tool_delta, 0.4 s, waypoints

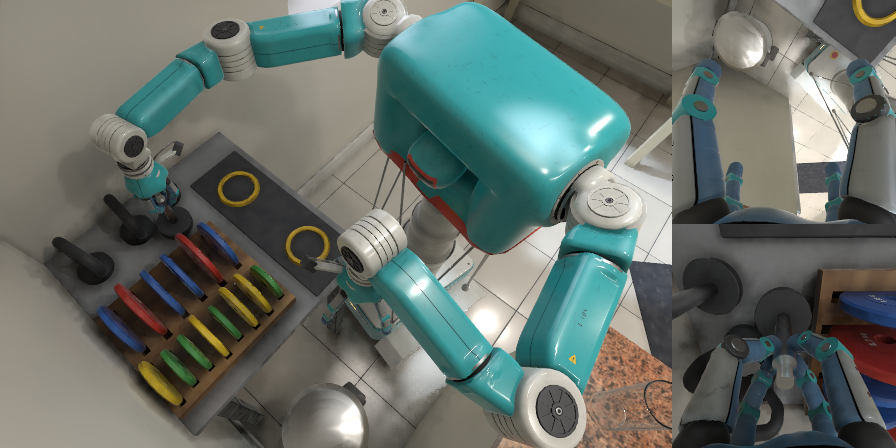R -372 789 474, 0 100 0, 6 0 -100, 13, tips 0 -13 123, 13 0 124, 0 14 123, -13 0 123. L 56 693 228, 0 100 0, -58 0 82, 126, tips 0 73 123, 73 0 123, 0 -73 123, -73 0 123. Base. Camera 1670, 2 88 47, 100 -2 0

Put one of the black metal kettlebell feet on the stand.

R548472474500500500487t500524484i465500472m501467474r532500474 L499500501 B500500500
